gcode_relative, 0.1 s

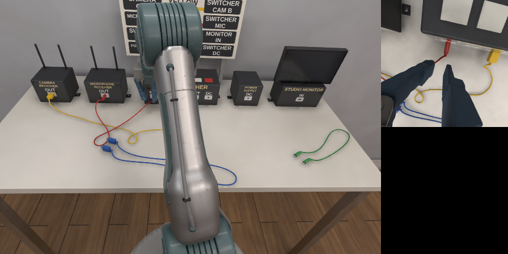R 553 342 81, 7 2 -100, 26 -97 0, 23. Base. Camera -135 -13 637, 71 19 -68, 31 -95 5

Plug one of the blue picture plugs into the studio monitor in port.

G91 G1 X-6.0 Y-0.1 Z-0.7 A0.3 B-1.4 C-1.6 S24.1
